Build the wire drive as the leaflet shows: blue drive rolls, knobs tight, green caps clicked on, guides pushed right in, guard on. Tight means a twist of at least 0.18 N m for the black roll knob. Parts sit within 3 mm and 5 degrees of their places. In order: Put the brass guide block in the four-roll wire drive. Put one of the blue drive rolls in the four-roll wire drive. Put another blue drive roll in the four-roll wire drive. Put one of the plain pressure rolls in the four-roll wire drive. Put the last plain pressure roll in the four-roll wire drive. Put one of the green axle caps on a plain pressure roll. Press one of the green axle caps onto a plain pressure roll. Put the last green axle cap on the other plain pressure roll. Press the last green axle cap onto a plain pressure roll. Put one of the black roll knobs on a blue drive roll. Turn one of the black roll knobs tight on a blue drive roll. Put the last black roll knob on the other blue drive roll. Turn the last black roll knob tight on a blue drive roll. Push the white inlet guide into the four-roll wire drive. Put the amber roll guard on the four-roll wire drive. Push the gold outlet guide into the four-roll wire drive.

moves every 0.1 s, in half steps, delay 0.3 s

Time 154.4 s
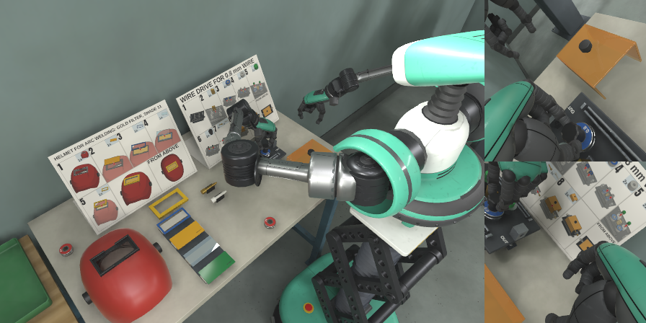C548 R565721506500600500410500544032t515514624i515579625m506544574r490540566l479539559e670661508 L522733480500600501404500472011t517472624i515436626m507455563r490457556l478458551e502663397

L502500500498610500500
L502498500498574500500
L502498500496532500500
hold
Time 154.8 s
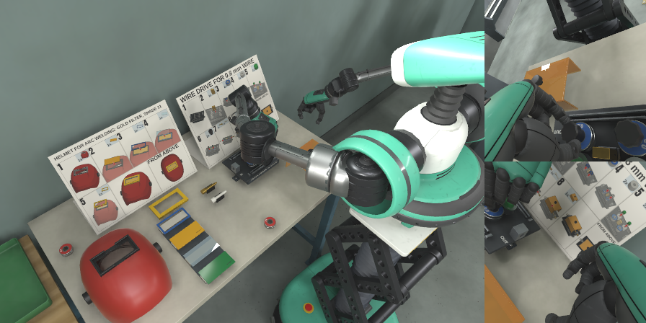C548 R564721506500600500410500544032t515514624i515579625m506544574r490540566l479539559e670661508 L522733480501600501413500548011t517471624i516435626m507455563r490457556l478458551e514663417

hold
L502500498498496502500t498489497i502513496
L502500498498490502500t500496499i501505499
L502500498500482502500t501500500i500499500
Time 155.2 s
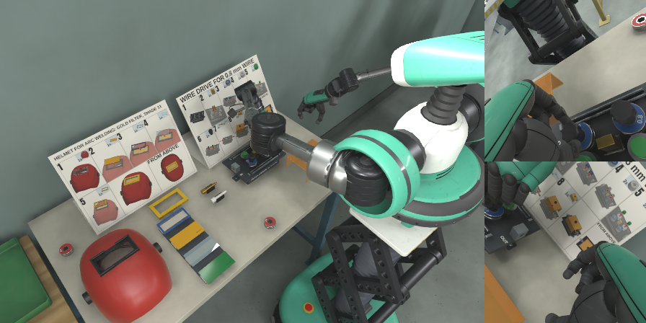C548 R564721506500600500410500544032t515514624i515579625m506544574r490540566l479539559e670661508 L522733480501600500420501560011t516471624i516435626m507455563r490457556l478458551e518663420

L502502498500468500500t501501500i500498500e479496479
L500502500500434500500t501501500i500498500
L498500500500398502500t501501500i500497500
L496500498500378500500t501504500i500495500m500500501r500501501l500500501e426494389
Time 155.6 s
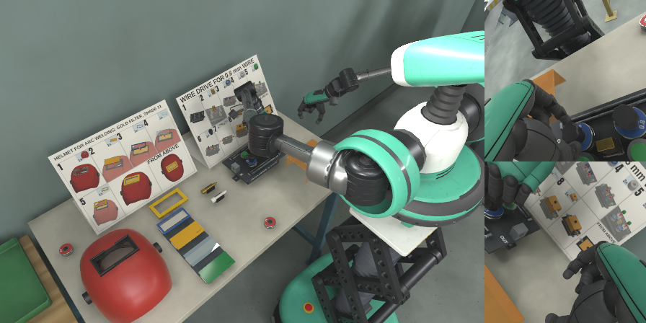C548 R565721506500600500410500544032t515514624i515579625m506544574r490540566l479539559e670661508 L522733480500600500413500550014t516474625i516434626m507455563r490457556l478458551e515663417

L496498496500372500500t499504500i499496500m500501505r500502504l500502504
L498498498502374500500t499502500m500501506l500501503e449476389
L500498500502380500500i499500500m500500506r500501506l501502505
L502496500504400500500t499500500m499500506l501500503e476458433
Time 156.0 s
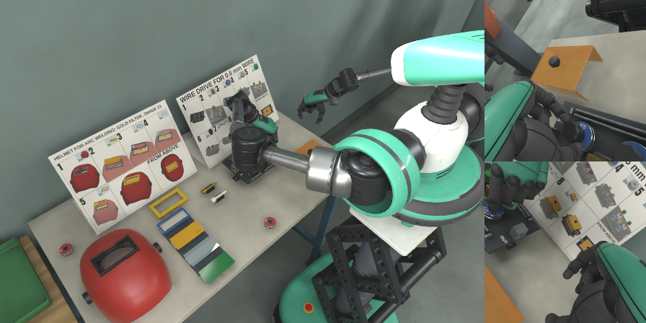C548 R564721506500600500410500544032t515514624i515579625m506544574r490540566l479539559e670661508 L521733480499600499403498474020t517477625i516429626m507455564r490458557l478459552e502662398

L502498500502422500500m499501505r500500502l500500503e485452461
L500498500502436500500r500500502l500500502
L498498502502440500500m500500502r500500502
L500500500500440500500l501500501
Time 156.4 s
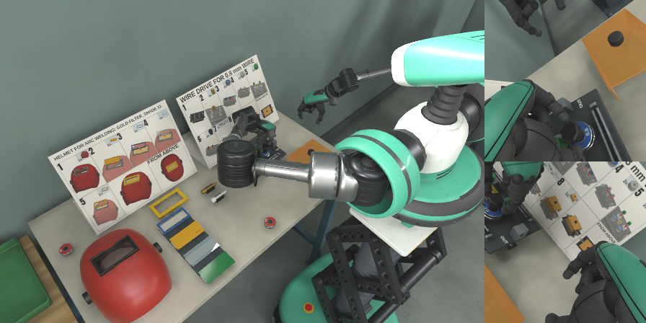C548 R565721506500600500410500544032t515514624i515579625m506544574r490540566l479539559e670661508 L521733480499600499444499417020t515477625i515429626m506456572r490459563l478460557e497654385

L502500498500442500500r500500502l501500501e500484496
L502498498500442500500
L500498500500442500500r500501501
L498498502500434502500l500501501
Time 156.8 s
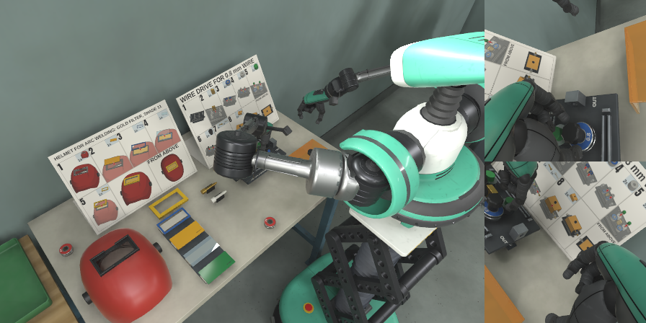C548 R564721506500600500410500544032t515514624i515579625m506544574r490540566l479539559e670661508 L521733480500600499482499402020t515477624i515429626m506457574r490459565l478460558e497646384

L498500500500414502500
L500500500502396502500e511530539
L500500500502384502500
L502498500500378502500e532526588
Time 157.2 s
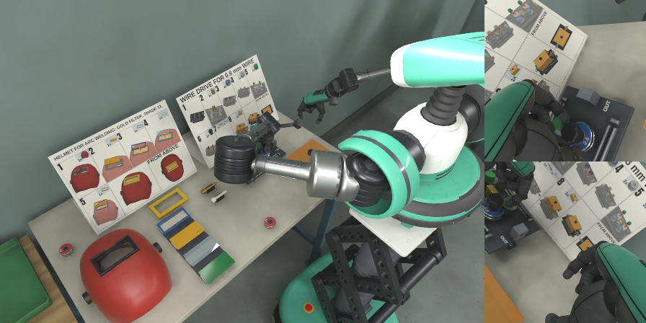C548 R564721506500600500410500544032t515514624i515579625m506544574r490540566l479539559e670661508 L521733479500600499529499404020t515477624i515429626m506456574r490460566l478461560e496652384

L502502500498374502500
L502500500498372502500e551534597
L504502498498372502500
L504498498498372502500
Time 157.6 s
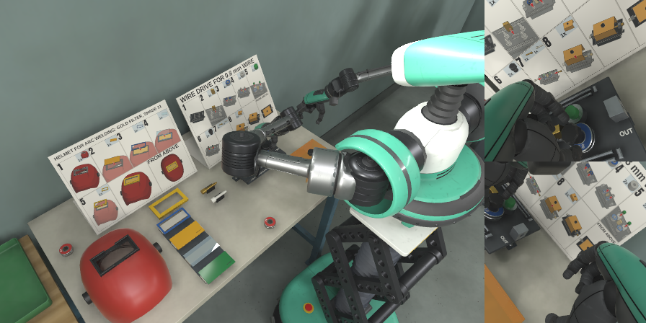C548 R565721506500600500410500544032t515514624i515579625m506544574r490540566l479539559e670661508 L521733480501600501591500458020t515477625i515429626m506456574r490460566l478461560e502658399

L504500496496374500500e561530572
L504500496496382498500e554504565
L504498500498422500500
hold
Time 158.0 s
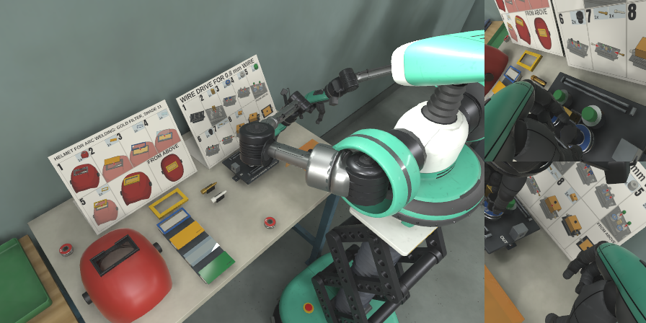C548 R564721506500600500410500544032t515514624i515579625m506544574r490540566l479539559e670661508 L521733479500600501590500544020t515478625i515429626m506456574r490460566l478461560e513666414

hold
hold
hold
L500500500500502498500t500497500i500504500e498490500
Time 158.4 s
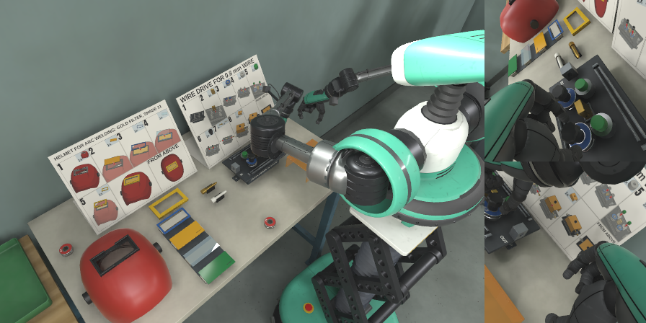C548 R564721506500600500410500544032t515514624i515579625m506544574r490540566l479539559e670661508 L522733479499600500569500572020t515478625i515429626m506456574r490460566l478461560e518665419

L500498500500506498500t500495500i500507500e496484502
L498496500500510500500t500495500e494482498
L500498498500512500500t500495500i500506500e494484498
L500500500500518500500t500499500i500504499
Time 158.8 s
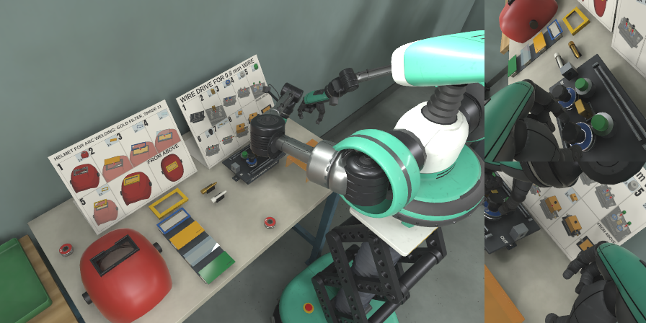C548 R564721506500600500410500544032t515514624i515579625m506544574r490540566l479539559e670661508 L522733479500600500571500571016t515475625i515432626m506456574r490460566l478461560e517663419

L500500500500530500500t500494498i501509497m500500499r500500499l501500499
L498500500502560500500t500488496i502514495m500500497r500500497l501500497
L498500500502592498500t500486496i502515495e459466459
L498498502500610500500t500488497i502512497m500500497r500500497l501500497
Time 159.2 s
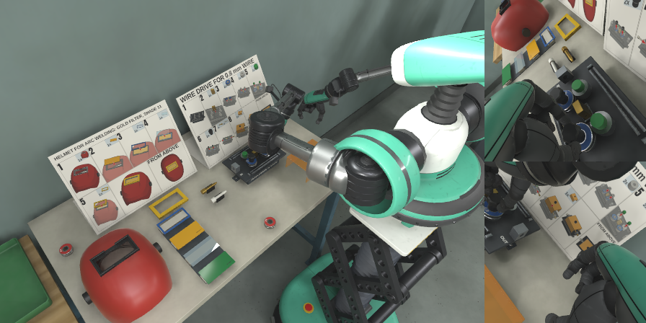C548 R564721506500600500410500544032t515514624i515579625m506544574r490540566l479539559e670661508 L522733479500600500580500560012t516473625i515435626m506456574r490460566l479461560e516661419

L498498502500614500500t501487497i502513496m500500497r500500497l501499497
L498498502502614500500t501485496i502515496m500500497
L498498502502614498500t502484496m500500497r500500497l500500498
L500498502500614500500m500500497r500499497l500500498
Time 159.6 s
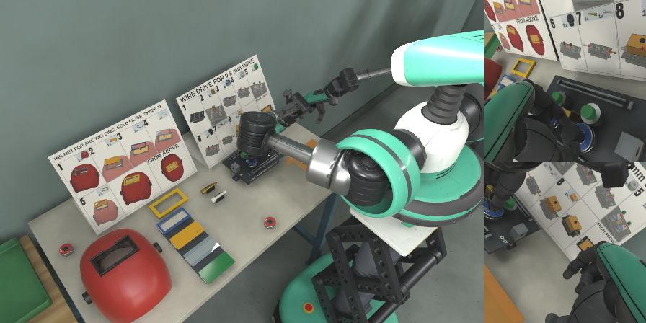C548 R565721506500600500410500544032t515514624i515579625m506544574r490540566l479539559e670661508 L521733479500600500600500494011t515473624i515436625m506456570r490460562l479461556e507654409

L500498502500614500500m500500497l500500498e469474420
L500500502502614498500
L500500502500610498500m500500497r500499498l500499499e484468445
L500500502502588498500
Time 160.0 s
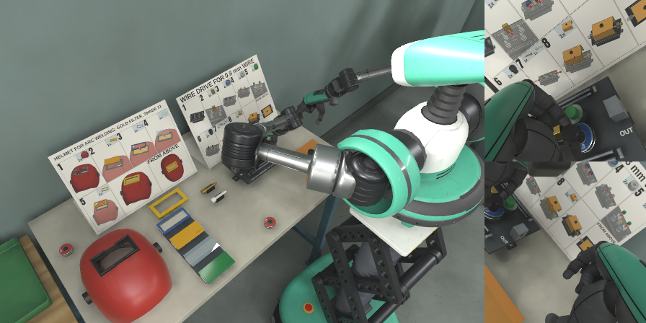C548 R564721506500600500410500544032t515514624i515579625m506544574r490540566l479539559e670661508 L521733479500600499564500423011t516473624i515437626m506456567r490460558l479460553e499650392

L500500502502564498500
Re500498498 L500498500500552498500t500485496i503515495m500499499r500499499l500499499e507464508
L500500500500550498500t499489497i502511497m500499499
L500500502500548500500t499494498i501507498r499498499
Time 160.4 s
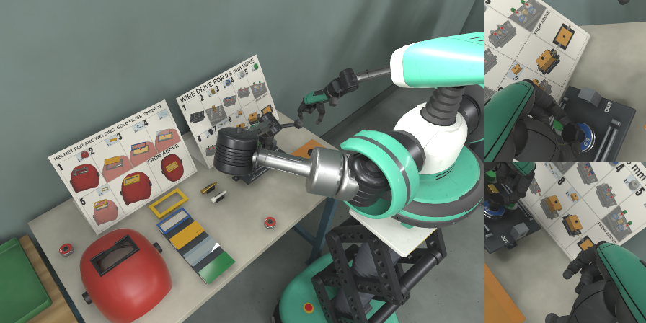C548 R564721506500600500410500544032t515514624i515579625m506544574r490540566l479539559e670661508 L521733480500600500506500400011t516472624i515436626m506456564r490459557l478460552e497644385

L500500502500546500500r499499500e496526494
Re502496502 L500498500500546500500t499492498m500500501l500500501
L498500498500548498500e490572477
L498498500500548500500t499489498i501509498e495570482
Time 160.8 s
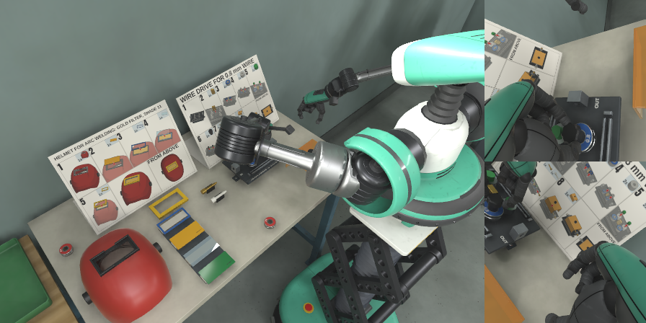C548 R565721506500600500410500544032t515514624i515579625m506544574r490540566l479539559e670661508 L521733480499600500473500404013t516474624i515437625m506455563r490457556l478459551e498641387

L498500500500560500500t500488497i502511497l501500500
L500500498500584500500t499487497i502513496m500500499
L500498500500604498500t499486496i503516495
L500500500500612498500t499486496l500500499
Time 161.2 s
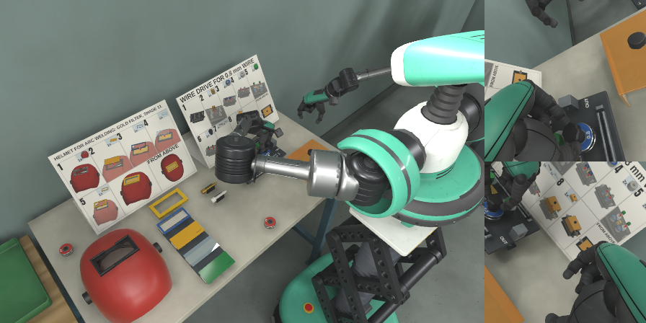C548 R565721505500600500410500544032t515514624i515579625m506544574r490540566l479539559e670661508 L521733480500600500441500419012t516472624i515436626m506455564r489457557l478459552e497654385

L500500498500614500500i503517495r500500499
L502498498500616500500e557510608
L502500498498616500500
L502498498498616502500
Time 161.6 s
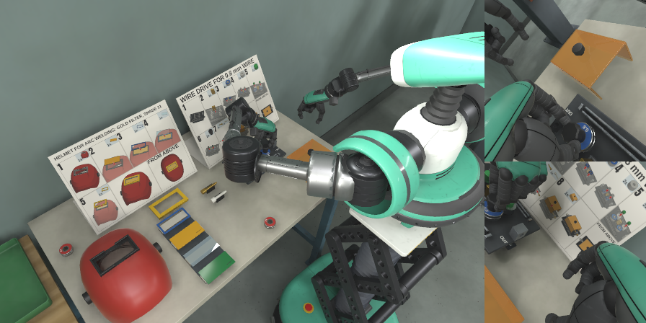C548 R564721506500600500410500544032t515514624i515579625m506544574r490540566l479539559e670661508 L522733480500600501402500481011t516471624i516435626m507455563r489457556l478459551e503663399

L502498498498594502500
L500498498498554502500
hold
hold
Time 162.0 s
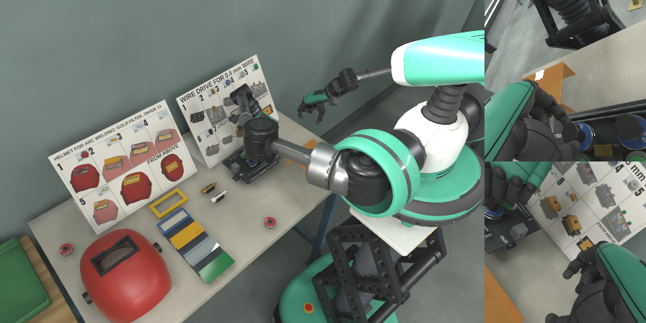C548 R564721506500600500410500544032t515514624i515579625m506544574r490540566l479539559e670661508 L522733480501600501416501554011t516472624i516436626m507455563r490457556l478459551e516664418

Lt499490497i501511496
Lt499494499i500507498
Lm500500501r500500501l501500501
L498498498
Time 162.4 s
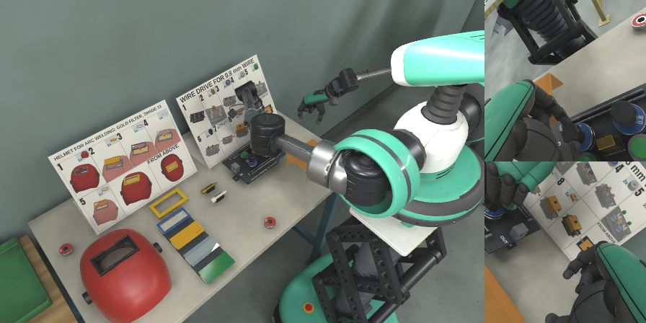C548 R564721506500600500410500544032t515514624i515579625m506544574r490540566l479539559e670661508 L522733480501600500420501561012t515472624i516436626m507455563r490457556l478459551e517664420

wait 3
L500500500500496500500t501496499i501504499
L500500500500490502500t500499500i500501500
L500500500500482502500t500501500i500499500e487494491
L500500500500468500500t500502500i500499500
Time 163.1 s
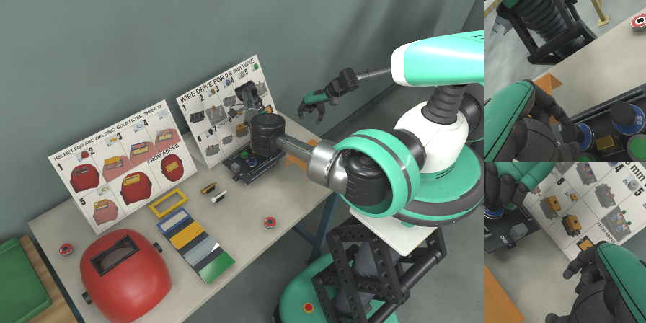C548 R565721506500600500410500544032t515514624i515579625m506544574r490540566l479539559e670661508 L522733480500600500420500560012t514473624i515435626m507455563r490457557l478459552e517664419

L498502500500434500500t500502500i500498500
L498500500500398500500t500503500i500498500e436498414
L496500498500378500500t501504500i500495500m500501503r500501502l500501502
L498498498502374500500t501502500m500500506r500502504l500501504e436488382
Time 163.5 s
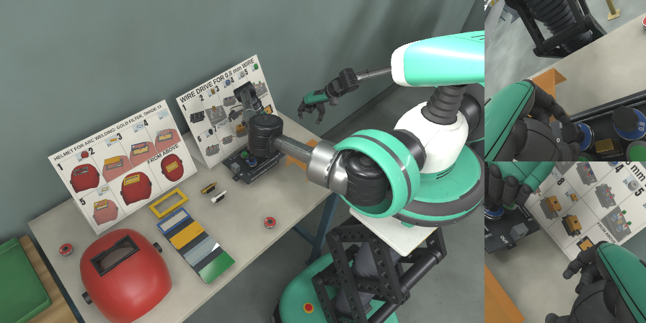C548 R565721506500600500410500544032t515514624i515579625m506544574r490540566l479539559e670661508 L522733480499600500411500545015t514474624i515433626m507455563r490457557l478459552e512664414

L500500498502376500500i500498499m500500506r500503504l500501503
L500496500502380500500m500500506r500501506l501502503e461466402
L500496502504398500500m500500502l501502503
L502498502504420500500m500500502l501501503e485450461
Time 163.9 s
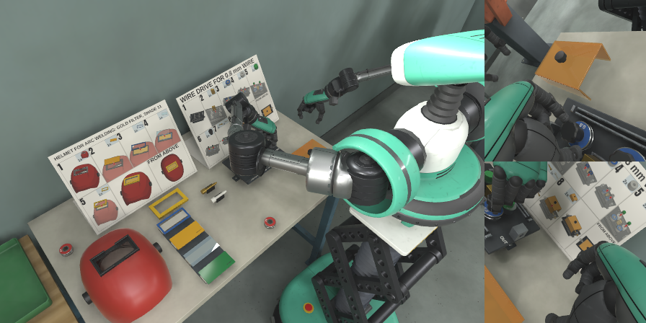C548 R564721506500600500410500544032t515514624i515579625m506544574r490540566l479539559e670660508 L521733480499600499407499464020t515478624i515429626m507456568r490459560l478460554e500661393

L502500500502434500500m500500502r500500502
L500498500500438500500l500500501
L500498498500440500500l500500501e500468498
L502498498500442500500m500500501e500490496
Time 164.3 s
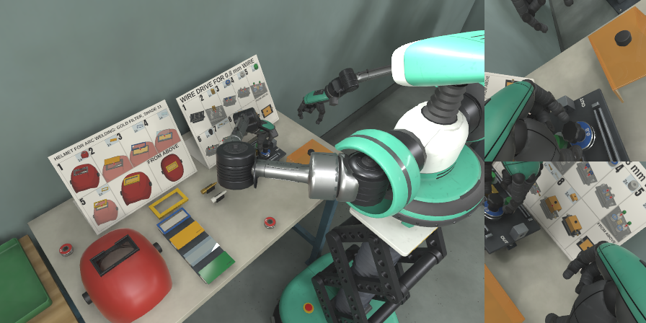C548 R565721506500600500410500544032t515514624i515579625m506544574r490540566l479539559e670661508 L521733480500600499449499414020t515477624i515429625m507456572r490460565l479461558e496652383

L500500498500442500500
L500500500500440502500
L498500500500428502500
L498498502502410502500
